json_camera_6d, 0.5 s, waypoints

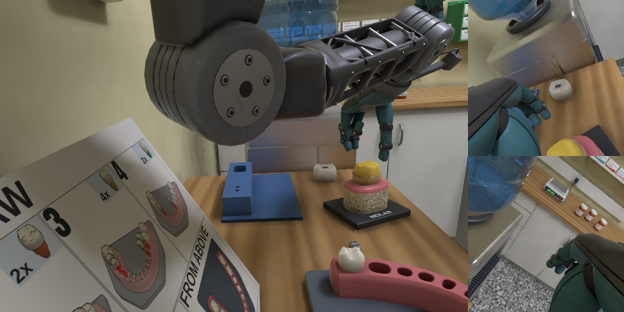R 448 -279 720, 8 95 29, 7 -30 95, 96, tips 15 -12 123, 21 106 124, 4 106 125, -13 107 122. L 262 -15 614, 8 95 29, 33 25 -91, 70, tips 15 -4 124, 24 -89 126, 6 -89 125, -10 -40 66. Base. Camera 323, -8 -95 -29
{"right": {"position": [0.448, -0.279, 0.720], "rotation": [-0.995, 0.053, 0.090, 0.070, -0.297, 0.952], "gripper": 0.096, "thumb": [0.015, -0.012, 0.123], "index": [0.021, 0.106, 0.124], "middle": [0.004, 0.106, 0.125], "ring": [-0.013, 0.107, 0.122]}, "left": {"position": [0.262, -0.015, 0.614], "rotation": [0.940, -0.168, 0.298, 0.333, 0.250, -0.909], "gripper": 0.070, "thumb": [0.015, -0.004, 0.124], "index": [0.024, -0.089, 0.126], "middle": [0.006, -0.089, 0.125], "ring": [-0.010, -0.040, 0.066]}, "base": [0.000, 0.000, 0.000]}

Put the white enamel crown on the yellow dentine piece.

{"right": {"position": [0.447, -0.279, 0.721], "rotation": [-0.995, 0.053, 0.090, 0.070, -0.296, 0.952], "gripper": 0.096, "thumb": [0.015, -0.012, 0.123], "index": [0.021, 0.106, 0.124], "middle": [0.004, 0.106, 0.125], "ring": [-0.013, 0.107, 0.122]}, "left": {"position": [0.238, -0.050, 0.761], "rotation": [0.995, -0.091, 0.040, 0.065, 0.287, -0.956], "gripper": 0.069, "thumb": [0.015, -0.004, 0.124], "index": [0.024, -0.089, 0.126], "middle": [0.006, -0.089, 0.125], "ring": [-0.010, -0.040, 0.065]}, "base": [0.000, 0.000, 0.000]}
